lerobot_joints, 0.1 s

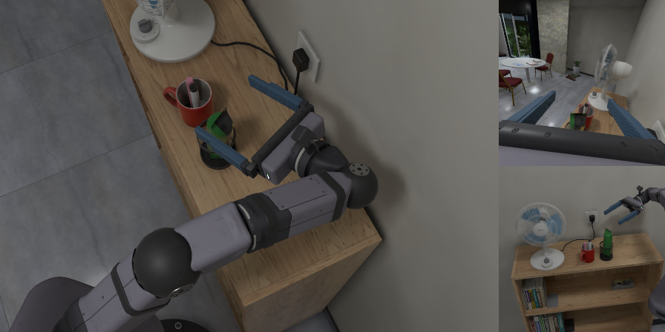R joints 45 33 75 68 106 66, 507 -99 1344, 36 89 -27, 93 -38 0, 128. Torso joints 930. Camera 80 -293 2202, 36 13 -92, 33 -94 0
{"j1.pos": 44.5, "j2.pos": 32.7, "j3.pos": 75.1, "j4.pos": 67.7, "j5.pos": 105.6, "j6.pos": 66.1, "grip.pos": 100, "t1.pos": 930.0}

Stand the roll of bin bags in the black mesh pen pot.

{"j1.pos": 44.9, "j2.pos": 32.5, "j3.pos": 73.6, "j4.pos": 68.0, "j5.pos": 106.6, "j6.pos": 67.7, "grip.pos": 100, "t1.pos": 930.0}
